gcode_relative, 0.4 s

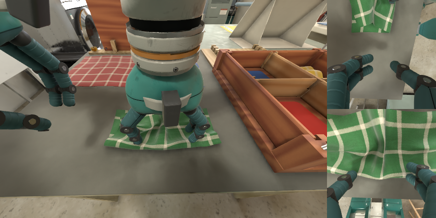R 292 -3 33, 0 -1 -100, 13 -99 1, 90, tips 0 -54 146, 12 52 147, -12 53 146. L 299 174 102, 0 0 -100, -100 -2 0, 30, tips 0 24 146, 12 -23 147, -12 -23 147. Base. Head 0 48. Camera 187 0 226, 67 0 -74, 0 -100 0

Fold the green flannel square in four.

T1 G91 G1 X-1.8 Y-0.2 Z-9.4 A0.0 B0.0 C0.0 S90.1
T2 G91 G1 X0.0 Y0.0 Z0.0 A0.0 B0.0 C0.0 S30.5
